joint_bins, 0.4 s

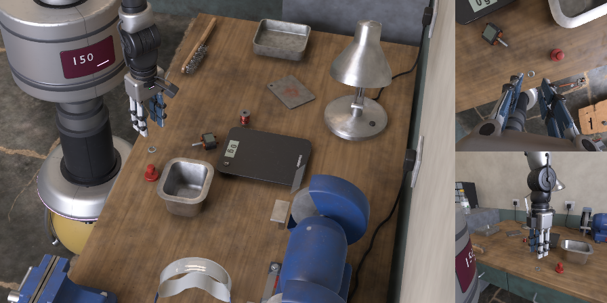R joints -8 46 125 2 9 -6, 393 52 103, 0 1 -100, 20 -98 -1, 40. Torso joints 155. Camera 1674 -479 1389, -60 36 -71, 51 86 0

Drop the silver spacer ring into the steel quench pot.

128 149 120 128 115 125 86 128
